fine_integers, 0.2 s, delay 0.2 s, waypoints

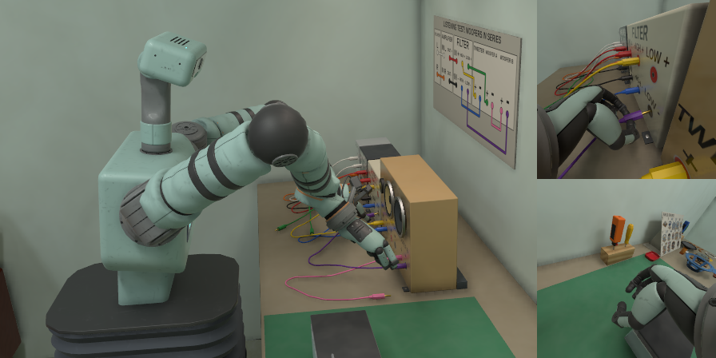R 493 -178 995, 38 25 -89, 45 -89 -6, 12, tips 14 23 90, 14 56 92, 5 37 62. L 558 412 834, 63 14 -76, 18 -98 -3, 3, tips 15 -27 91, 16 -47 91, 5 -38 53. Base. Camera 288 -1239 1562, -1 94 -33, 100 -2 -9
49271,-17827,99514,-28309,-6500,-6628,1161,1417,2250,9005,1440,5647,9178,539,3695,6205,55769,41214,83442,-28551,-2475,-10417,261,1519,-2723,9106,1592,-4717,9147,544,-3770,5264,0,0,0

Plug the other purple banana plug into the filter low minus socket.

49276,-17835,99511,-28298,-6494,-6630,1106,1422,2230,9007,1431,5664,9184,540,3699,6218,55873,41273,83768,-28408,-2246,-10450,0,1619,-3523,8706,1692,-4017,8747,545,-3774,5281,0,-16,0
